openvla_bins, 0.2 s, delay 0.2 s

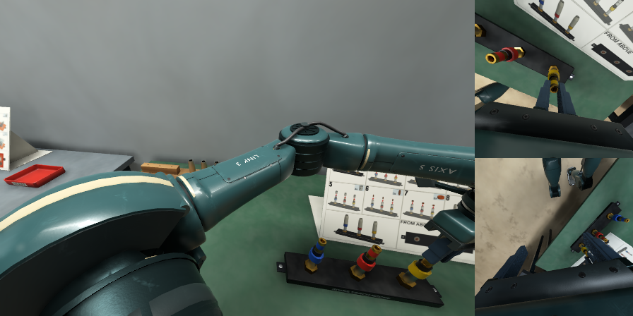R 326 155 30, 0 85 53, -64 -40 65, 110. L 406 199 331, 1 84 54, 99 -7 10, 15. Base. Head 50 32. Camera 489, 0 -85 -53

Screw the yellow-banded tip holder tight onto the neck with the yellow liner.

128 128 128 128 128 128 255 128 129 129 129 198 173 16 128 128 128 128 128
